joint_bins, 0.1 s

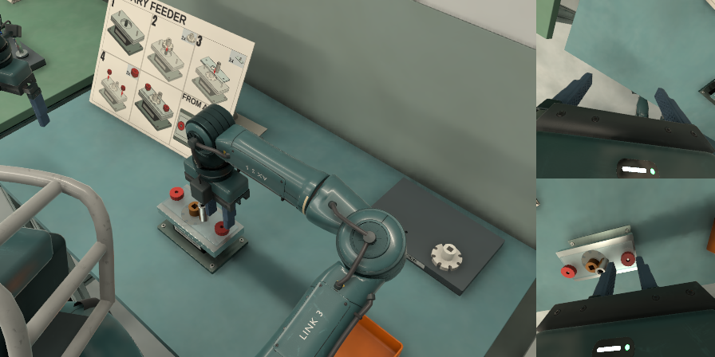R joints 118 24 -96 97 -64 92 -87, 420 -60 115, 0 0 -100, -37 -93 0, 36. L joints -31 133 36 77 126 -95 13, 473 396 179, 0 0 -100, 0 -100 0, 110. Torso joints 254. Base. Camera -116 -350 874, 63 23 -74, 35 -94 0

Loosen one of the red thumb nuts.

127 129 125 131 126 124 141 83 128 128 128 128 128 128 128 255 128 128 128 128
